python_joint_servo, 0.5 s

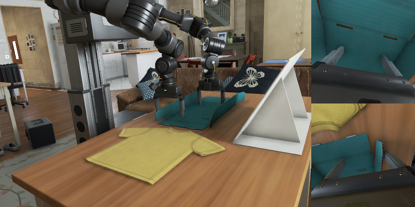R joints 72 6 -114 95 -66 -20 94, 399 -61 35, 0 0 -100, -100 9 0, 110. L joints 66 24 -100 79 -66 -18 48, 501 202 15, 0 0 -100, 100 -9 0, 110. Torso joints 835. Base. Camera 862 -961 338, -49 84 -24, 87 49 -8
right.servo_j([1.251, 0.107, -1.990, 1.662, -1.145, -0.356, 1.635])
right.gripper.move(0.110)
left.servo_j([1.146, 0.421, -1.742, 1.380, -1.149, -0.309, 0.832])
left.gripper.move(0.110)
torso.move(0.835)
base.move(0.000, 0.000, 0.000)

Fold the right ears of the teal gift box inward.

right.servo_j([1.277, 0.090, -1.985, 1.430, -1.096, -0.230, 1.445])
left.servo_j([1.137, 0.421, -1.749, 1.365, -1.134, -0.314, 0.815])
